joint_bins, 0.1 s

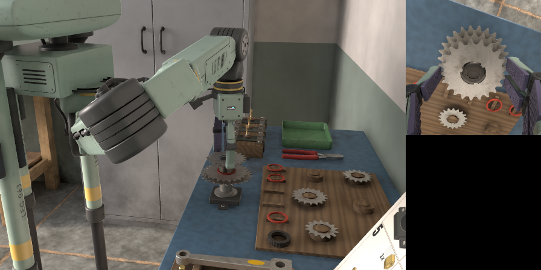R joints 54 107 -61 134 -58 97 -119, 502 95 102, 0 0 -100, -44 90 0, 86. Torso joints 573. Base. Camera 733 -738 459, -31 89 -34, 95 32 0

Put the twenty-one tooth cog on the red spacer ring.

128 128 128 128 128 128 128 161 128 128 128 128
